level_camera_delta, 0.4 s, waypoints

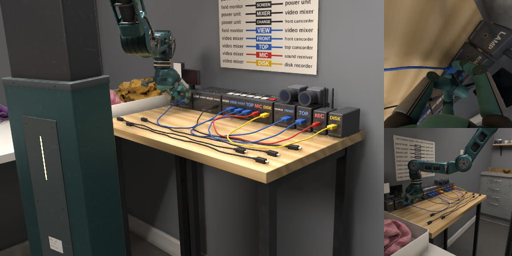R -56 315 1586, 40 83 39, 59 -56 58, 29, tips 0 29 106, 16 9 152, -17 10 153. Base. Camera 355, -1 26 97, 100 5 0

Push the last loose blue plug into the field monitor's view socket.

R501500501500500500508t500500500i508504500m496502500 B500500500
